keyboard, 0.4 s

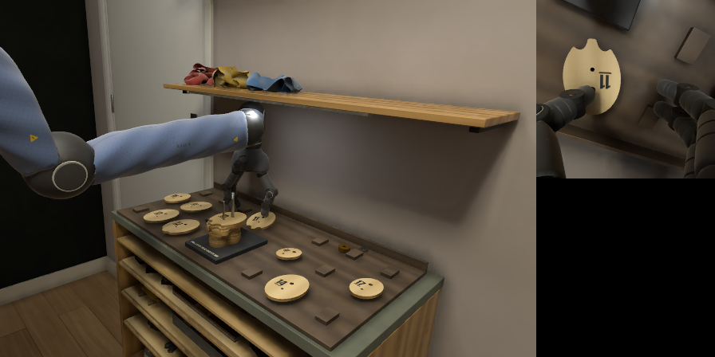R -39 389 1039, 1 100 2, -90 -1 44, 76, tips 0 -50 177, 15 48 178, -15 49 178. Base. Camera 441, 1 28 96, 100 -4 0

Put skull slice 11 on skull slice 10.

> d26 f1 s24
